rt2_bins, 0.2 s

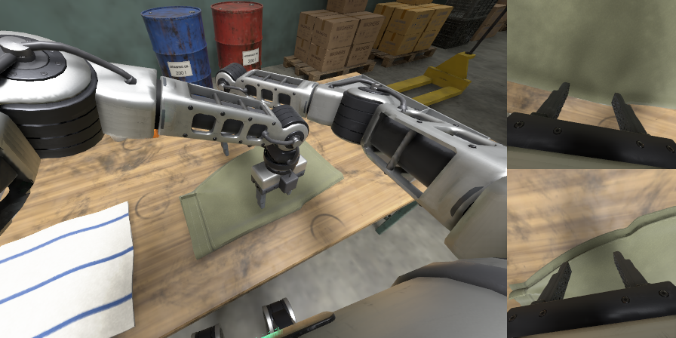R 558 -109 66, 0 0 -100, 22 -98 0, 70. L 352 -154 66, 0 0 -100, 22 -98 0, 70. Base. Head -17 49. Camera 114 -24 472, 63 -20 -75, -30 -95 0

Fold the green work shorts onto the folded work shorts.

0 128 128 128 128 128 128 93 128 128 128 128 128 128 93 128 128 117 128 128
